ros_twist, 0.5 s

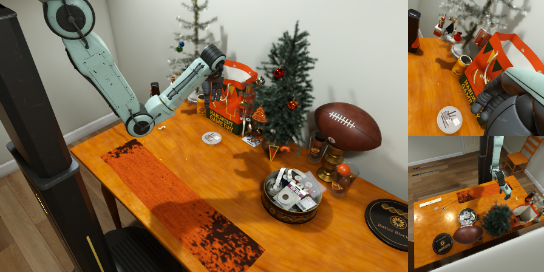R 530 -75 1060, -12 -4 -99, 82 57 -12, 51, tips 19 21 148, 27 91 150, 5 91 150, -16 92 146. Camera -247 -813 1759, 55 54 -64, 70 -71 0

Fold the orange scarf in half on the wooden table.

twist: {linear: {x: -0.186, y: -0.067, z: -0.129}, angular: {x: 0.02, y: -0.12, z: 0.59}}
gripper: {position: 0.051}
thumb: {thumb_x: 0.000, thumb_y: 0.000, thumb_z: 0.000}
index: {index_x: 0.000, index_y: 0.000, index_z: 0.000}
middle: {middle_x: 0.000, middle_y: 0.000, middle_z: 0.000}
ring: {ring_x: 0.000, ring_y: 0.000, ring_z: 0.000}
